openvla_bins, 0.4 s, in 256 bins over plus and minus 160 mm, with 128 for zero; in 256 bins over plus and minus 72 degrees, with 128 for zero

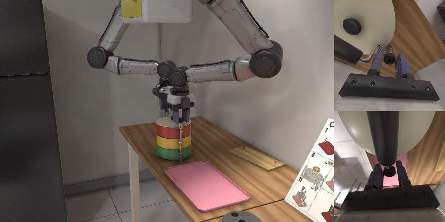R 56 33 1239, 2 96 27, 90 -14 42, 33. L 1 -17 1400, 1 96 27, -78 -17 60, 33. Base. Camera 562, -1 -96 -27

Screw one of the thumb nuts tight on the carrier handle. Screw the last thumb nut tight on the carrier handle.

128 127 128 128 126 127 0 128 128 128 128 126 127 0 128 128 128
